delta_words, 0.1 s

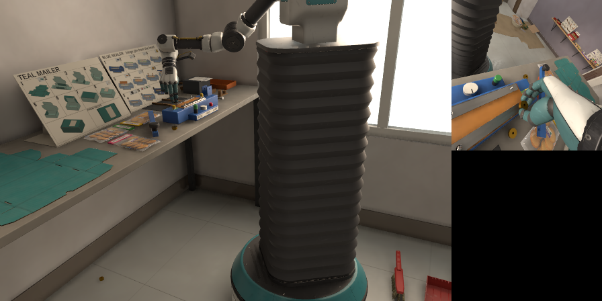R -242 408 1598, 0 100 -1, 5 -1 -100, 14, tips 15 31 124, 23 61 125, 6 59 125, -10 43 56, -22 41 51. Base. Camera 1277, -2 38 92, 100 5 0

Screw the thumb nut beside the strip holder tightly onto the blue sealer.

R down 1 near 1 tipaway 0 close 14t501510497i499495499m500496498r500500500l501499501 B500500500
